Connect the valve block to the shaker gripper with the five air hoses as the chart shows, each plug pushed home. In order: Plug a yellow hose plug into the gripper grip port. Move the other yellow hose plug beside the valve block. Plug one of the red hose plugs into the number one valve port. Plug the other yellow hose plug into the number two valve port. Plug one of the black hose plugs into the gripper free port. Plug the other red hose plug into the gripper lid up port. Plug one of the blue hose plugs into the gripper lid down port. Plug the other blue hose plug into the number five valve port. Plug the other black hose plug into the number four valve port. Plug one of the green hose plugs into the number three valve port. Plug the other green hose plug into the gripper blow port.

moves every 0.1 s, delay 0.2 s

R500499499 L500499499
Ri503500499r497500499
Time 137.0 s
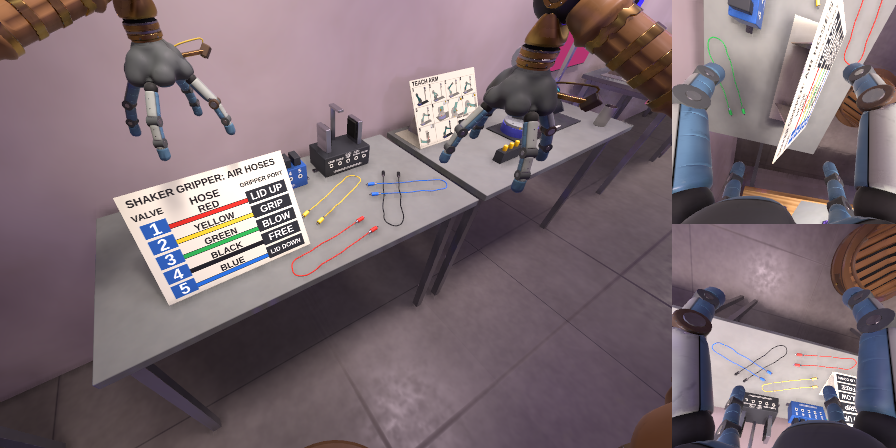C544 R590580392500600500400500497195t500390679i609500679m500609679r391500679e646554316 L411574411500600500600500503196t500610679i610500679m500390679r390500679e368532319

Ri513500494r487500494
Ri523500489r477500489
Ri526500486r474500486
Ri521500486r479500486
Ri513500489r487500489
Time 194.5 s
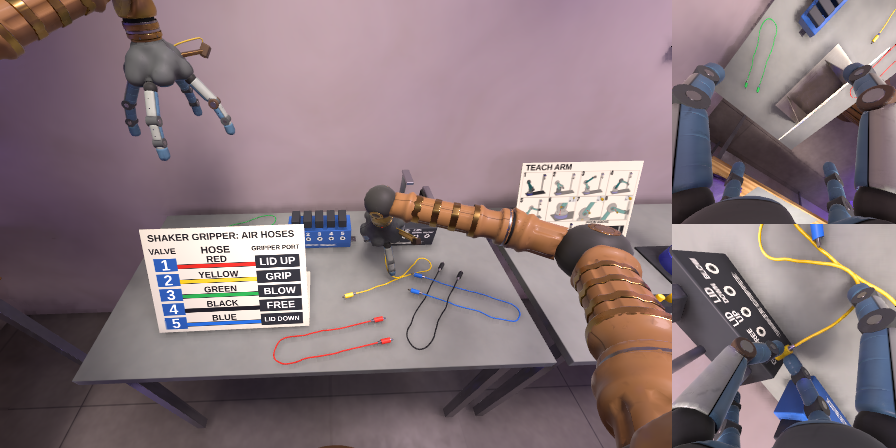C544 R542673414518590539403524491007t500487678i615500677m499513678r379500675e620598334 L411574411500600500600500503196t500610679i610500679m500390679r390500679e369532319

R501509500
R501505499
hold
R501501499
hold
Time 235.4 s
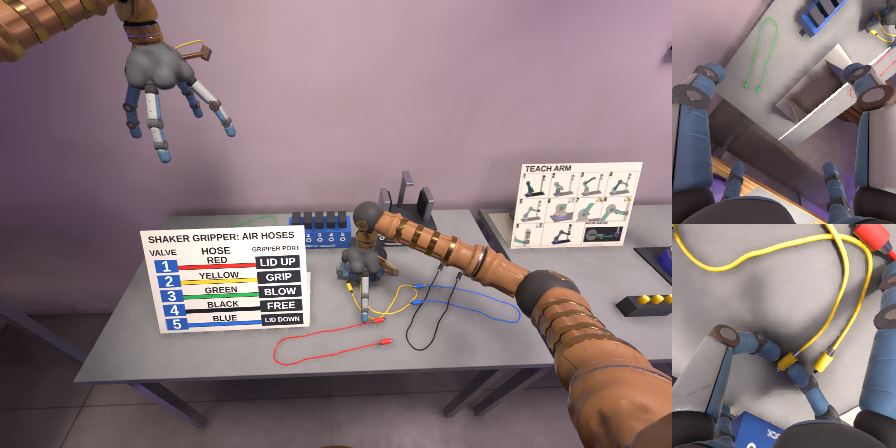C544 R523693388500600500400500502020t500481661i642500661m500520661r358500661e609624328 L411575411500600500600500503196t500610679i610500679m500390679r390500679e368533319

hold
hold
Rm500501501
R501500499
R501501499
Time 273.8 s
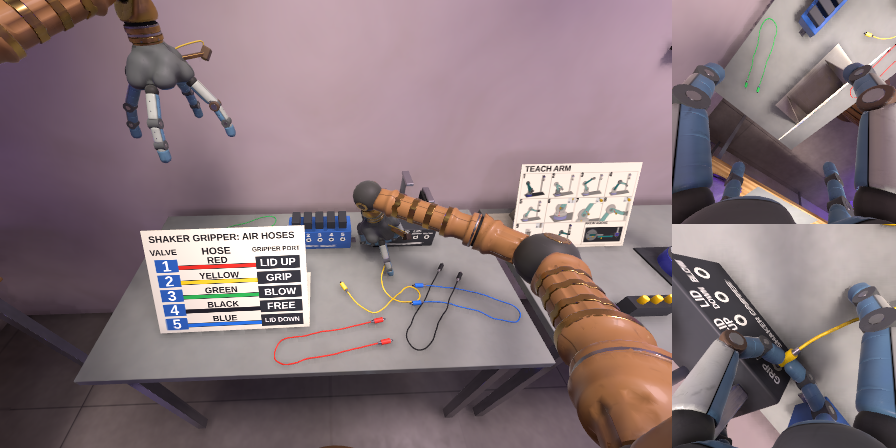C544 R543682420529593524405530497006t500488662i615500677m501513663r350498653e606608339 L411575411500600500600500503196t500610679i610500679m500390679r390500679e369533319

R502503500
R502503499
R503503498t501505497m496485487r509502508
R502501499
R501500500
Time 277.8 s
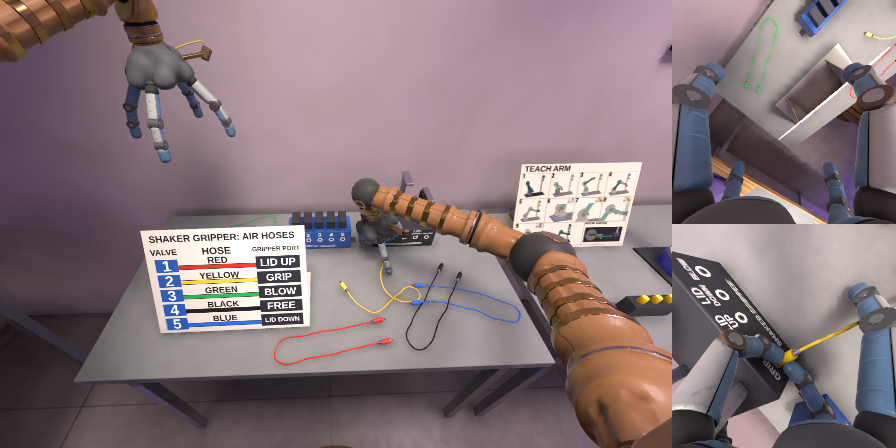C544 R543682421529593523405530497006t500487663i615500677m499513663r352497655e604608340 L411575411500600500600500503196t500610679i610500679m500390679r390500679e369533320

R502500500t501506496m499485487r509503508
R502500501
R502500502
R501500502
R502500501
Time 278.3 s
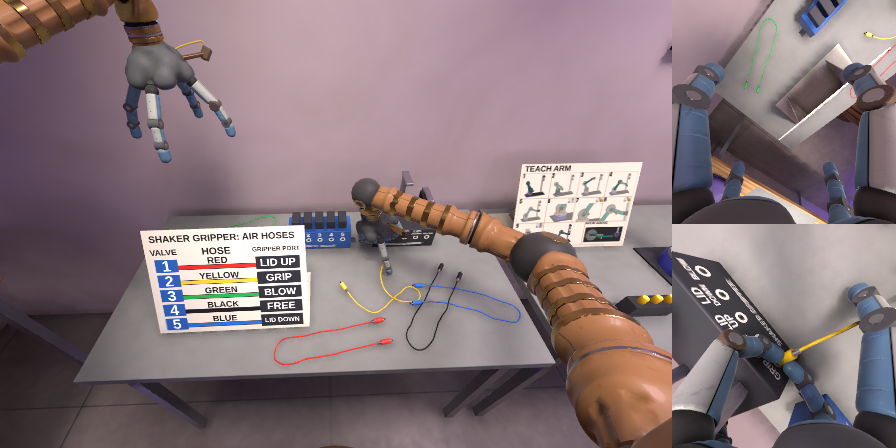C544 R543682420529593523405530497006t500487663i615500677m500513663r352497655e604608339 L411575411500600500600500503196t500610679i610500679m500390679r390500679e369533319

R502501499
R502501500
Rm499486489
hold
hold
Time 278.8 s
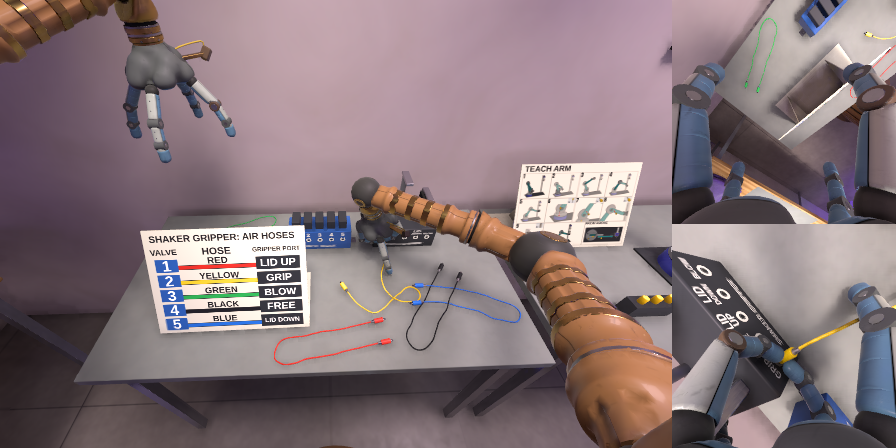C544 R543681420529593523405530497006t500486664i615500677m499512662r353497656e604608339 L411575411500600500600500503196t500610679i610500679m500390679r390500679e369533319

hold
R501502501
hold
R502502502t501507495m499487490
hold
R502502503
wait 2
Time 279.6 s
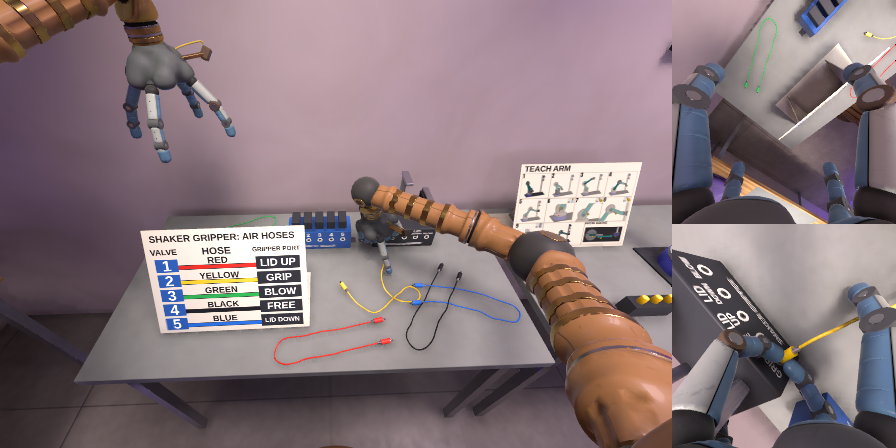C544 R543681421529593523405531497006t500486664i615500677m500512662r353497656e604608340 L411575411500600500600500503196t500610679i610500679m500390679r390500679e369533320

Rt501508494
hold
Rm497488491
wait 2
R501500499500500500500
hold
R501500500t501508493r508502506
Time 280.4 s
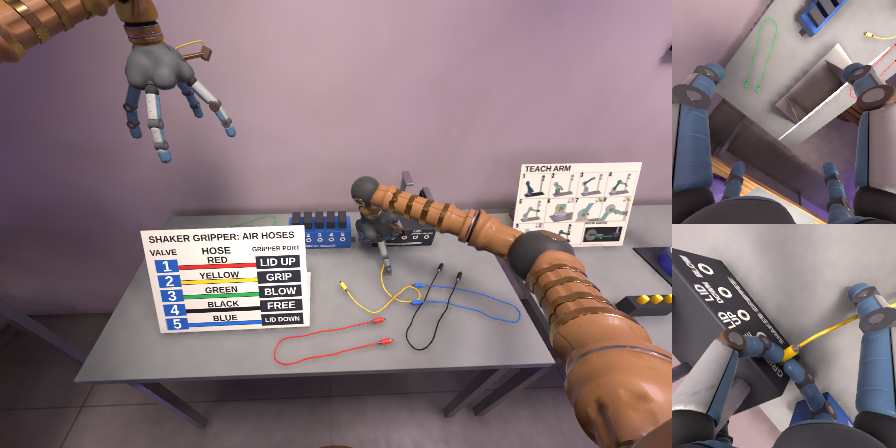C544 R543681421529593523405531497006t500486664i615500677m501512662r353497656e603607340 L411575411500600500600500503196t500610679i610500679m500390679r390500679e369533320

hold
Rt501509493m497489492
hold
R501499499500500500500
hold
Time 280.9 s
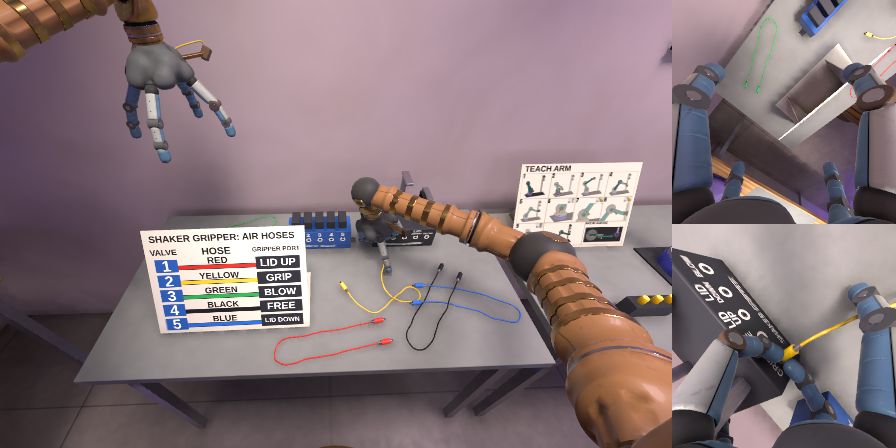C544 R542681421529593524405530498006t500486664i615500677m501512662r356499658e604608339 L411575411500600500600500503196t500610679i610500679m500390679r390500679e369533319

Rr508501506
hold
R501500499t501508493m497490493r505501504
R501502500497500500500t500504497m498495497r503500502
R502504500494500499500t500499500m500500499r499500500
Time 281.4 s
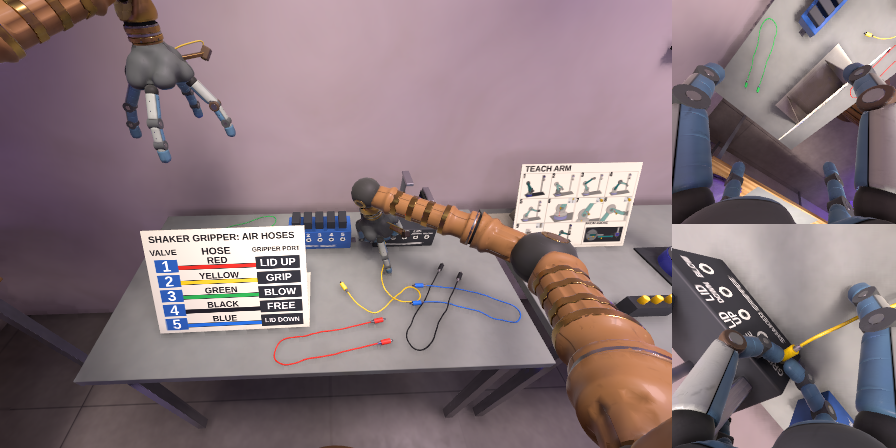C544 R542681421529592525405530498006t500487664i615500677m501512662r358499660e605608339 L411575410500600500600500503196t500610679i610500679m500390679r390500679e368532319

R503504500494500499500m500501500r501500500
Rt500498500m500502500
Rt500497500m500503500r504501503
Rt500495500m500504500r504501504
Rt500493500i514500493m500506501r502502502
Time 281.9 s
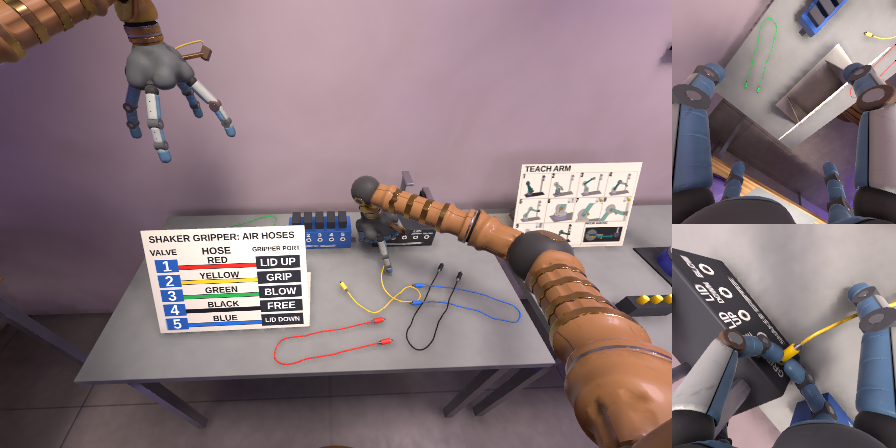C544 R543681422529593522405531497008t500486664i615500677m500513662r354498656e603607340 L411575411500600500600500503196t500610679i610500679m500390679r390500679e369533319

Rt500494499i517500491r502503503
R501502499t500498499i521500488r502503503
Rt500501499i517500488r503503503
Ri512500491
Rt500501500r503503503
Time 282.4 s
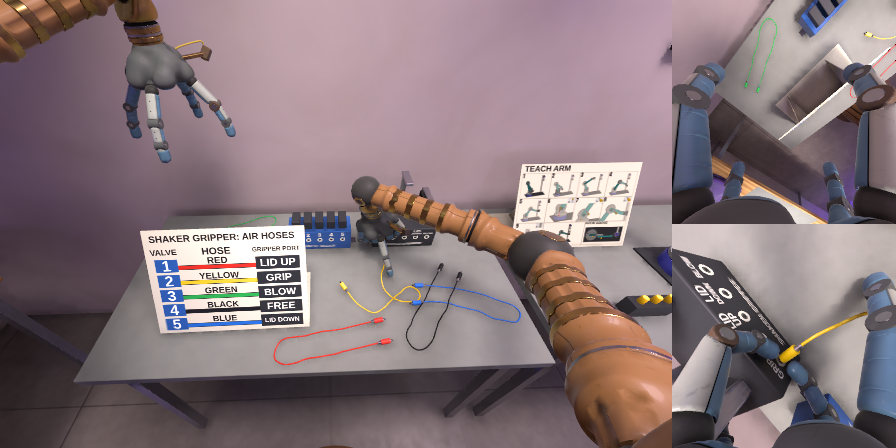C544 R543681421529593522405531497022t500478663i633500668m500520663r350499654e603608340 L411575411500600500600500503196t500610679i610500679m500390679r390500679e368533319

Ri505500496
Ri503500497
Ri502500498r503502503
Ri503500497r504502504
Ri504500496
Rr505502505
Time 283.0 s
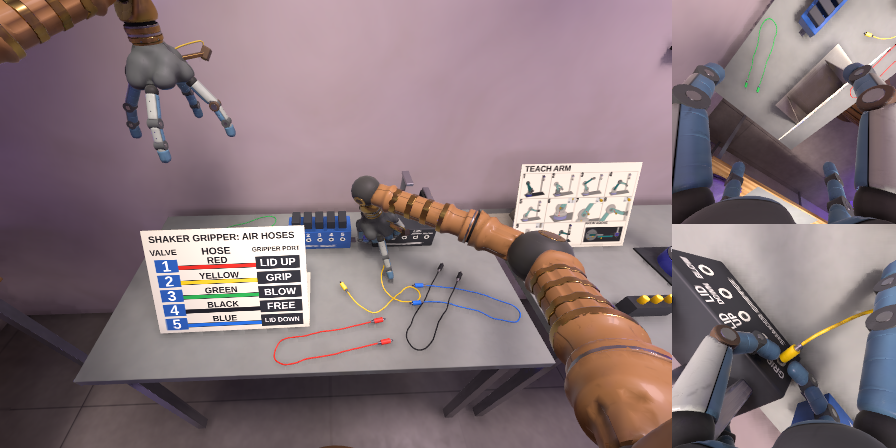C544 R543681421529593522405531498021t500479663i643500660m500520663r350500654e603608340 L411575411500600500600500503196t500610679i610500679m500390679r390500679e368533319

Ri504500496
R500502497498499500500r506502505
R500502495499499500500i505500496
R501502494500499500500r508502507
R501502494500498500500i503500497r510502508
R501502494501498500500
R501503494501499500500i499500500r510501508
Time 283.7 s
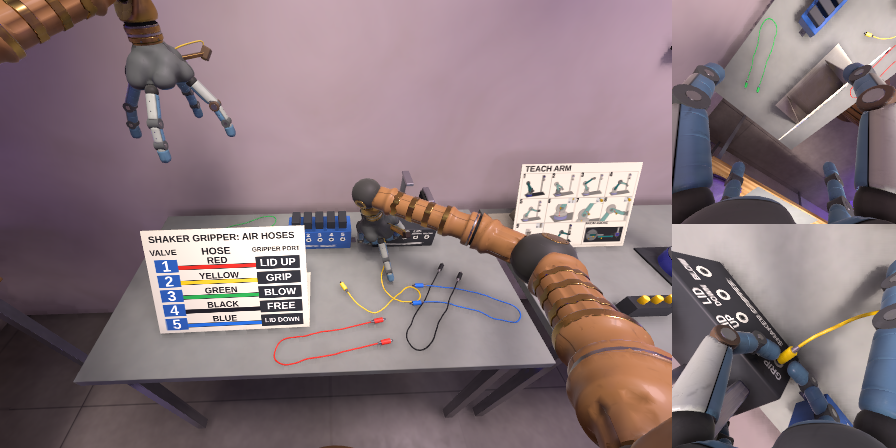C544 R543682420529593524405530497021t500479663i646500657m500520663r351501655e605608339 L411575410500600500600500503196t500610679i610500679m500390679r390500679e368533319

R501503494501499500500r510501508
R501502494501499499500r510501508
R500502495i501500500
Ri500500501r509501507
R500501498i500500501
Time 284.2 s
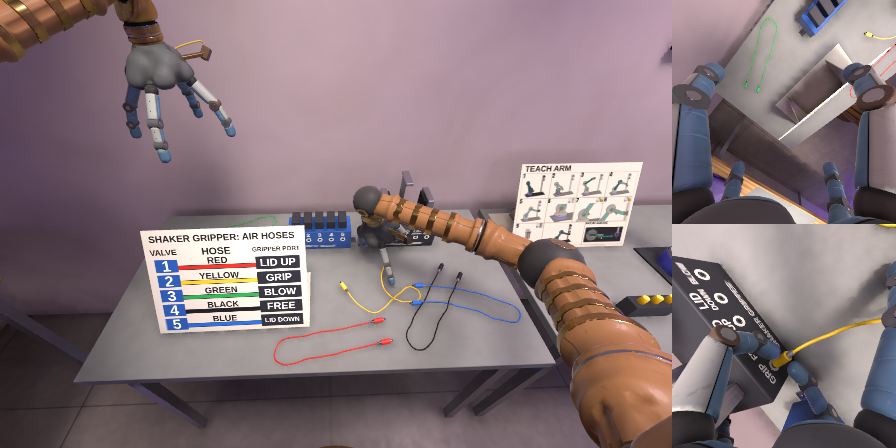C544 R543682418529591529405531497021t500479663i646500657m500520663r356501658e608610336 L411575411500600500600500503196t500610679i610500679m500390679r390500679e368533319

Rr509500508
hold
Ri501500499
Rr506500505
hold
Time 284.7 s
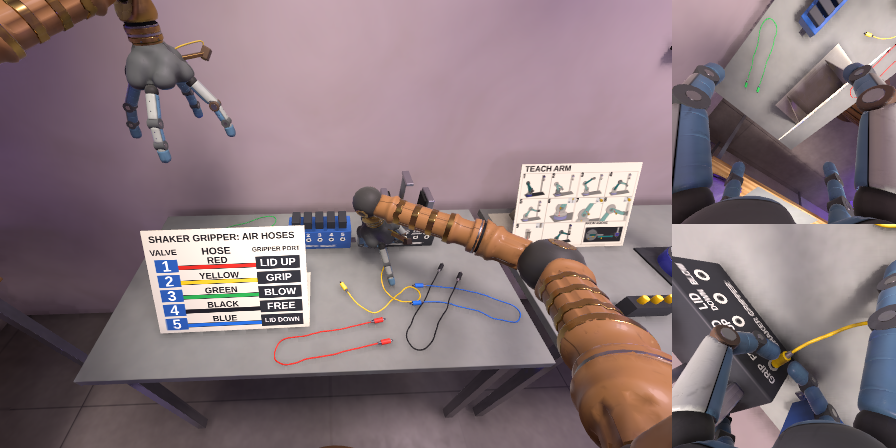C544 R543682418529591530405531497021t500479663i645500659m500520663r356500659e608610336 L411575411500600500600500503196t500610679i610500679m500390679r390500679e368533319

Rt500501500m500499500r503500503
Rt500505500m500495500r500501500
Rr499500499
Rt500505500m500495500
Rt500505500m500495500
Rt500505500m500495500
Rt500503497i501500499m499494495r500501500
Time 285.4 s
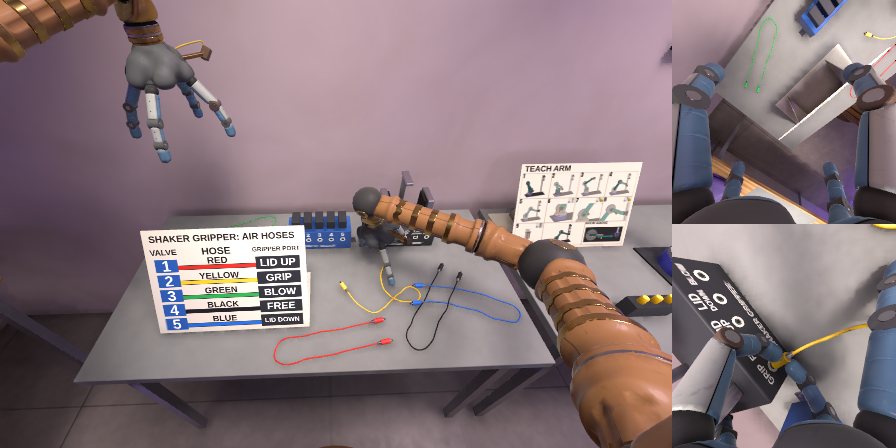C544 R543682418529591529405531497011t500484663i645500659m500515663r355500658e608610336 L411575411500600500600500503196t500610679i610500679m500390679r390500679e368533319

Rt500507493i497500502m499487489r504501503
Rt500511489i493500505m500481483r508501507
Ri492500507r511500509
Rt500512491i494500504m500481485r512500510
Ri496500502r510500508
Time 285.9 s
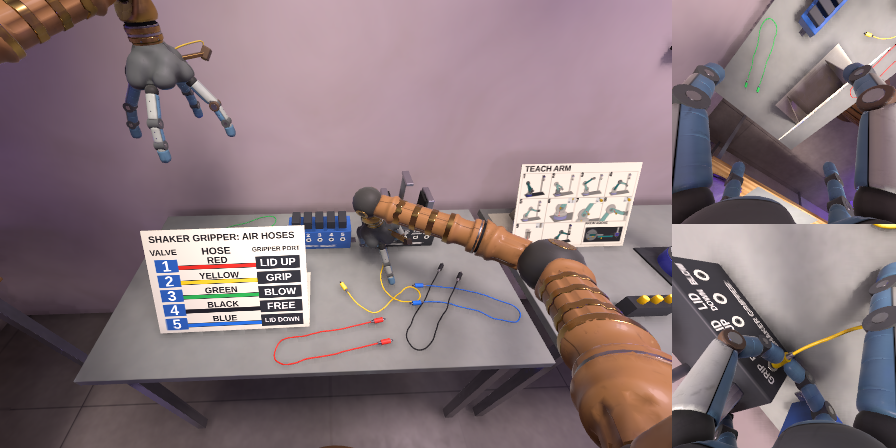C544 R543682418529591530405531497007t500487662i638500664m500513663r356500659e608610336 L411575411500600500600500503196t500610679i610500679m500390679r390500679e368533319

Ri496500503
R501501499498500500500i492500505
hold
Rt500512490i497500501r508501507
Ri498500501
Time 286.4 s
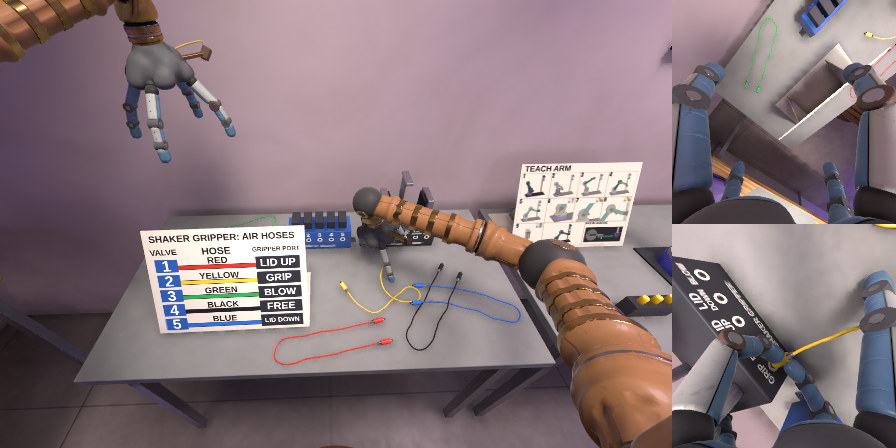C544 R543682418529591530405531497007t500487663i629500671m501513663r356499660e608610336 L411575411500600500600500503196t500610679i610500679m500390679r390500679e368533319

R500501500i497500502r509501508
R501502501i495500503r511501509
R501502502i497500501m499481485
Rr510501508
R501502502i499500500r511501508
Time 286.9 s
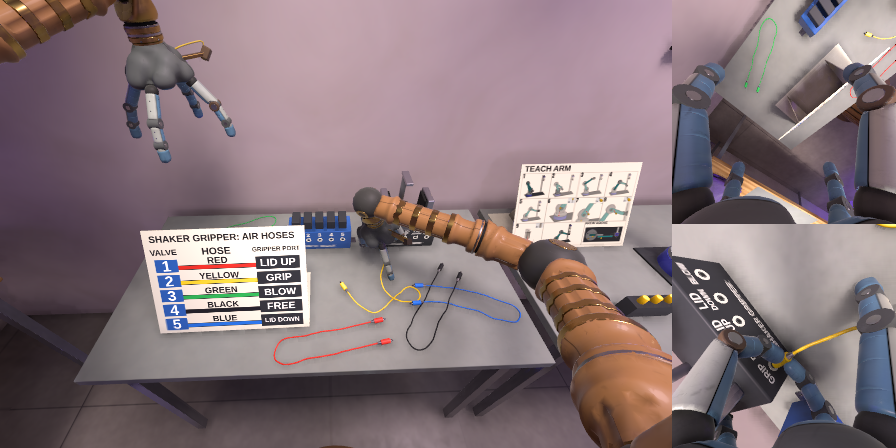C544 R543682418529591530405531497007t500487663i622500675m501513663r356499660e608610336 L411575411500600500600500503196t500610679i610500679m500390679r390500679e368533319

R501502503i497500501r511501509
Ri496500502r513501510
R501503503
R501504503
R501504504
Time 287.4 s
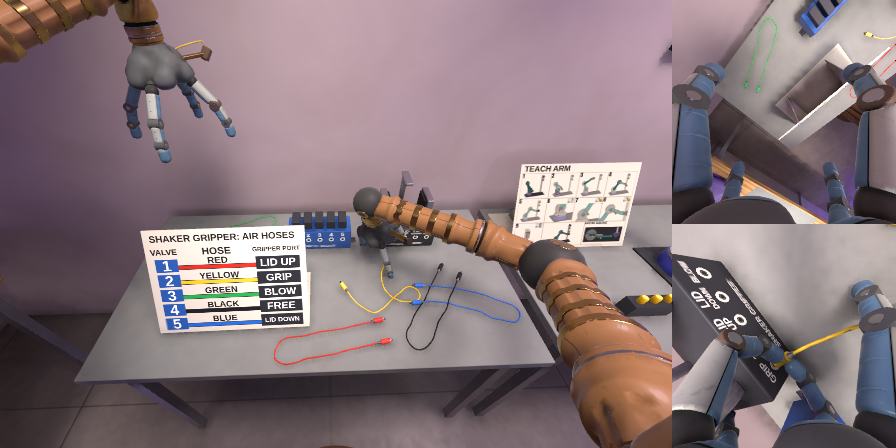C544 R543682419528591531405531497007t500487663i619500676m503513663r360500662e608610337 L411575411500600500600500503196t500610679i610500679m500390679r390500679e369533320

Ri497501501m495481485
R501504504m496481484
R501504504496501500500
R501500500500500500500
hold
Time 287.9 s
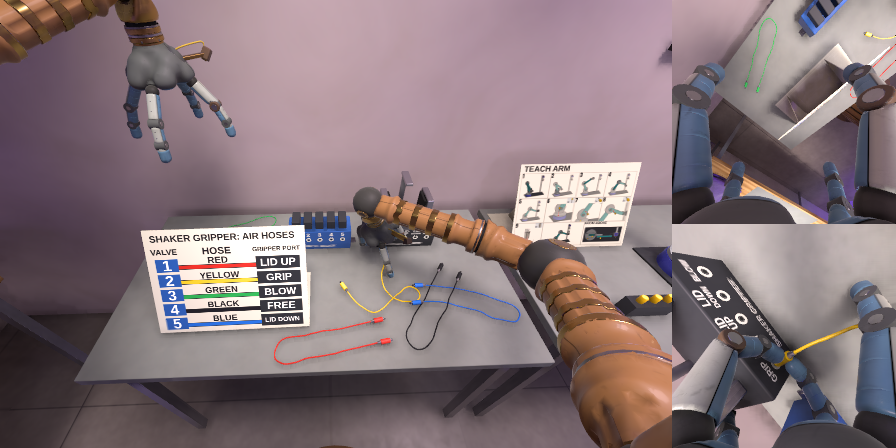C544 R543682420528590532405531496007t500487663i618500676m504513663r361500664e608610337 L411575411500600500600500503196t500610679i610500679m500390679r390500679e369533320

hold
hold
R501502500
hold
R501499499500500500500
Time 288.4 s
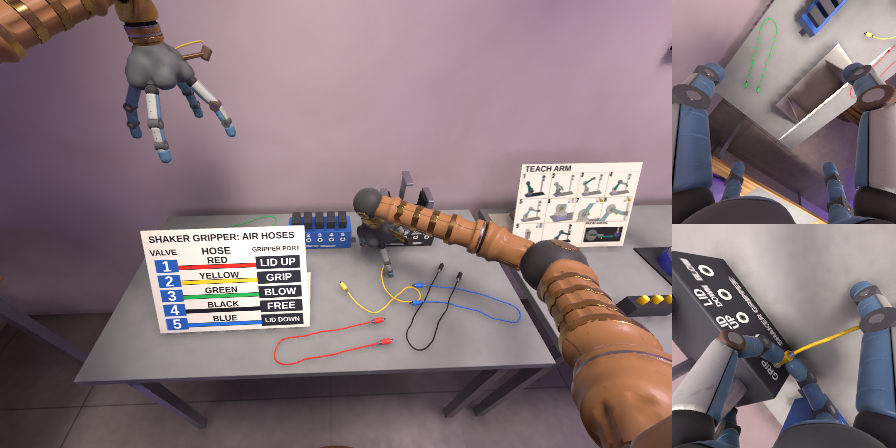C544 R543681419528590533405531497007t500487663i618500676m504513663r364499666e609610336 L411575411500600500600500503196t500610679i610500679m500390679r390500679e369533320

hold
hold
hold
R501499499500500500500
hold
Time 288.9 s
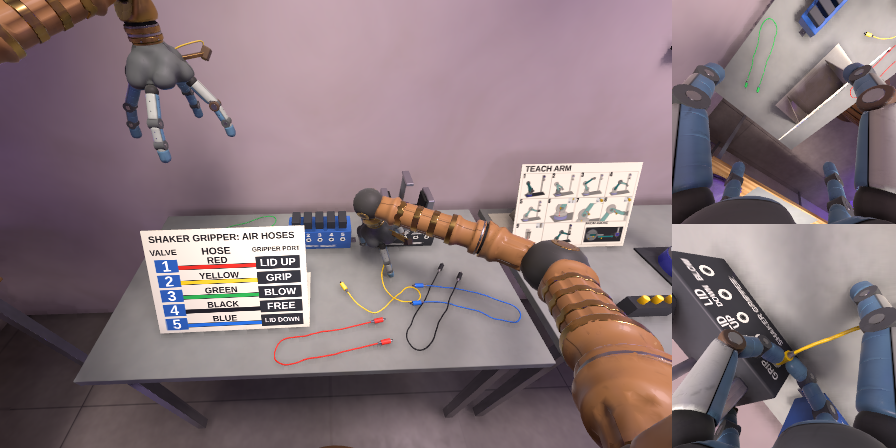C544 R543681419528590534405531497007t500487663i618500676m504513663r365499667e609610336 L411575411500600500600500503196t500610679i610500679m500390679r390500679e368533319

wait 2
Rt500510492i498500501m497483486r501501501
Rt500504497i499500500m499492495r501500501
Rt500499500i500501500m500501500r499500500
Ri501500500
Rt500498500i501500500m500502500
Rt500497500m500502500r501500501
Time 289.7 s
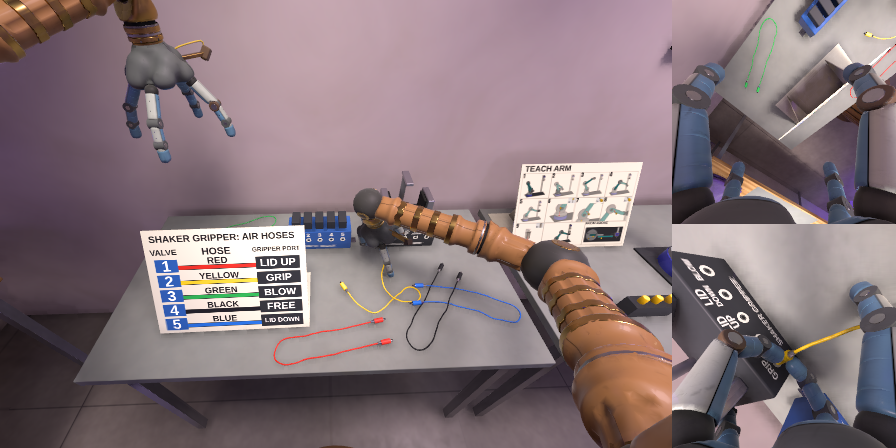C544 R543681419528590534405531497008t500486663i617500676m504514664r365499667e609610335 L411575410500600500600500503196t500610679i610500679m500390679r390500679e368532319

Rt500495500i501500499m500505500r501500500
Ri514500492m498505499r494500496
Ri517500490m497503499r492500493
Rt500499500i516500490r492500494
Ri514500490m498500500r493500494
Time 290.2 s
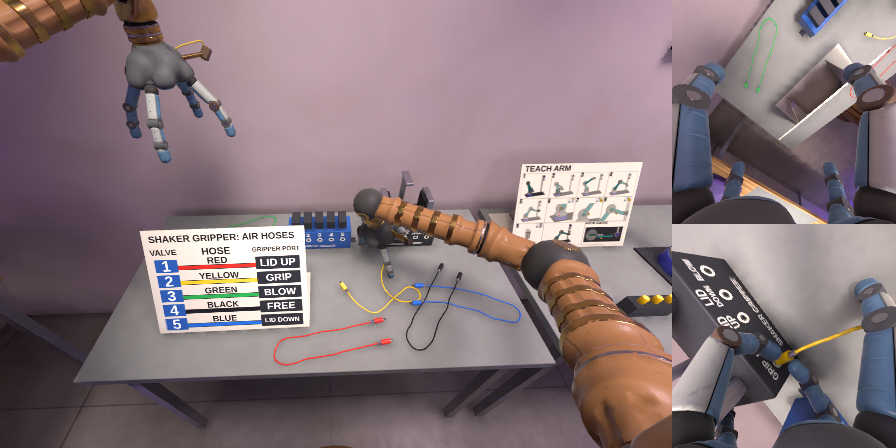C544 R543681419528590534405531497019t500481663i626500672m503519663r363500665e609610335 L411575410500600500600500503196t500610679i610500679m500390679r390500679e368532319

R501501497499501500500i511500491r496500497
R501503496i508500494
R501502495499501501500
R502501495500502501500
R502500494
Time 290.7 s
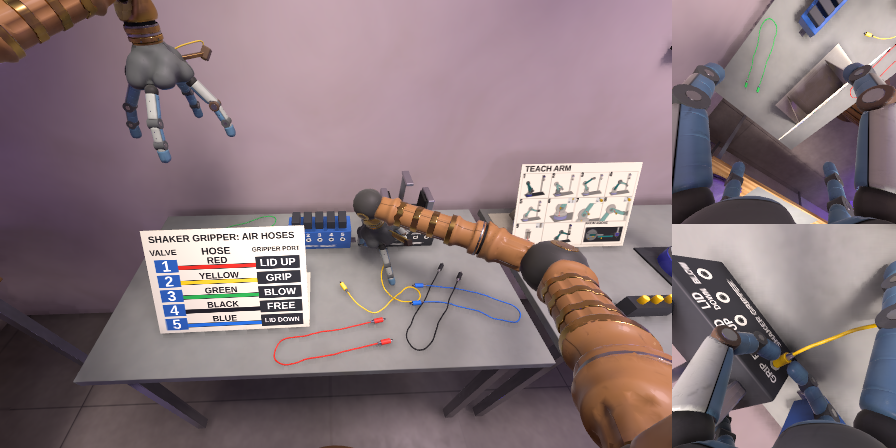C544 R543682418529590533405531497020t500480663i645500658m500520663r354500658e609610335 L411575410500600500600500503196t500610679i610500679m500390679r390500679e368532319

R501500493r499500499
R501499493
R501499493
R501500494r500499500
R501500494r501499501
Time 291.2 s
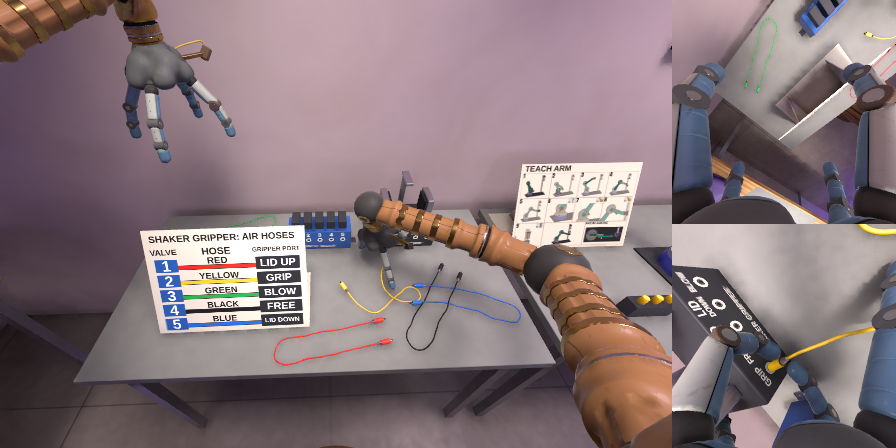C544 R544682415528590532405530499020t500480663i646500658m500520663r353501656e610612334 L411575410500600500600500503196t500610679i610500679m500390679r390500679e368532319

hold
R501499498
Rr501499500
Rr500499500
Rr501499501
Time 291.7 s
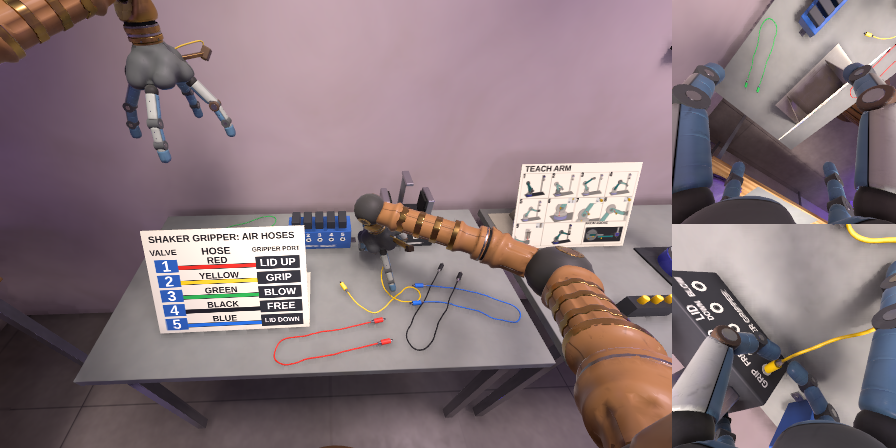C544 R544682413528590532405531499020t500480663i646500658m500520663r353500656e611612333 L411575411500600500600500503196t500610679i610500679m500390679r390500679e368532319

hold
Rt500502500m500498500
Rt500505500m500495500r501500501
R500500500t500505500
Rt500505500m500495500
Rt500505500m500495500
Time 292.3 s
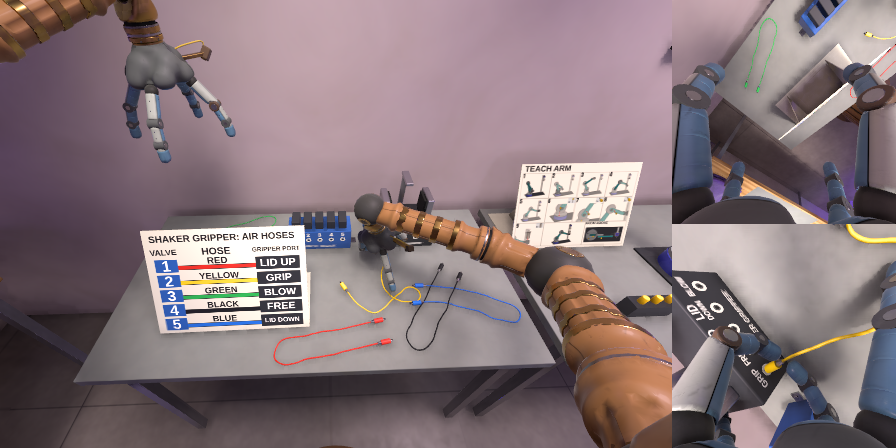C544 R544682413529590532405531498016t500483663i646500658m500518663r353500657e611612333 L411575410500600500600500503196t500610679i610500679m500390679r390500679e368532319

Rt500505500m500495500
Rt500505500m500495500
Rt500501499m500497498
Rt500507494i498500502m500489492r503500503
Rt500512490i494500505m500482485r507500506
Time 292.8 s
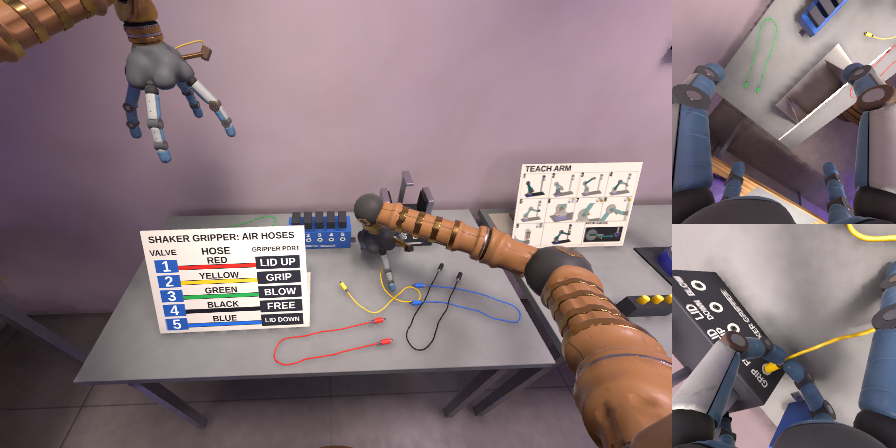C544 R543682413529590532405531499003t500490664i646500658m500512664r354500657e611612333 L411575411500600500600500503196t500610679i610500679m500390679r390500679e368532319

Rt500514489i492500507m500479483r509500508
Ri492500506r511499508
R501500500i492500506r510499508
R502500502i492500506r508499506
R502500502i492500505m499481484
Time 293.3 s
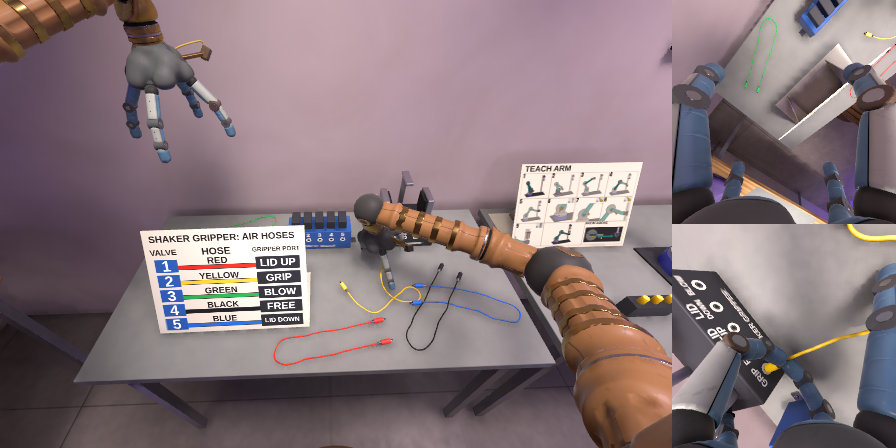C544 R543682413528590533405531499000t500491662i638500664m500510662r359501662e611612333 L411575411500600500600500503196t500610679i610500679m500390679r390500679e368533319

R502500503i493500505r510500507
R502501503
R502502503i495500503
R502502503i500501500r507499505
hold
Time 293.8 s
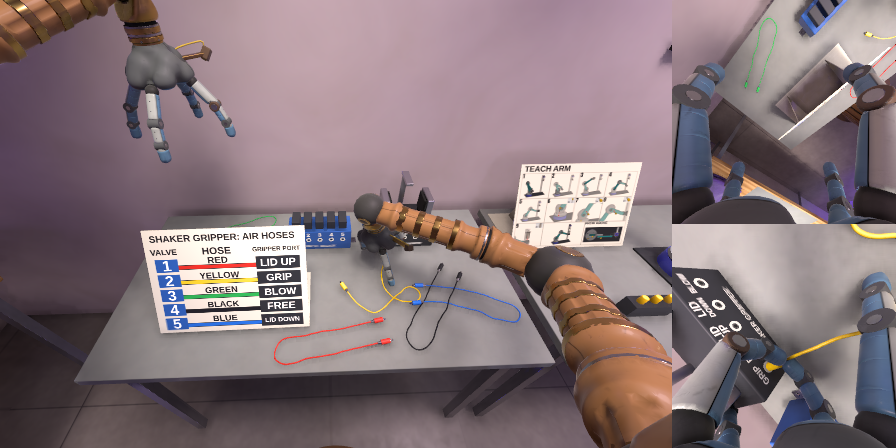C544 R543682414528590534405531498000t500491662i629500671m502510662r364501666e611612334 L411575411500600500600500503196t500610679i610500679m500390679r390500679e369533320

Ri499500500
Ri499500500
hold
Ri494500503
Ri493500504
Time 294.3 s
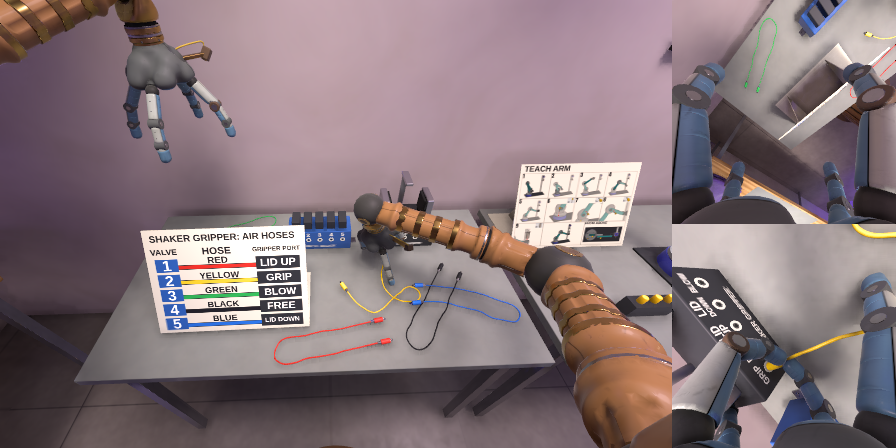C544 R543682415528590534405531498000t500491662i629500671m502510662r364501666e611612334 L411575411500600500600500503196t500610679i610500679m500390679r390500679e369533320

hold
R502503503i493501504
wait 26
R502503502499501500500t500512490i497501501m498482485r506499504
R502503502500501500500t500505494i504501497m498490491r504499503
R502503501t500496499i514501491m498502498r496500497
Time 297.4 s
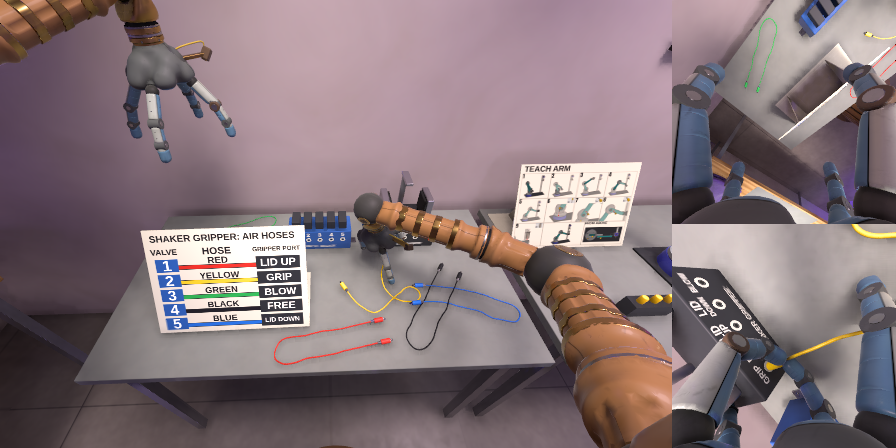C544 R543681415528590534405531498000t500491663i624499673m502510662r365500666e611612335 L411575411500600500600500503196t500610679i610500679m500390679r390500679e369533320

R501503500501500500500t500492500i513501492m498508500r491500492
R501502499t500492501i511501492m498508501r490500492
Rt500493502i509500493m499507502r491500492
R500500498501500501500t500498501i509500493m500502501r492500493
R500499497i510500491
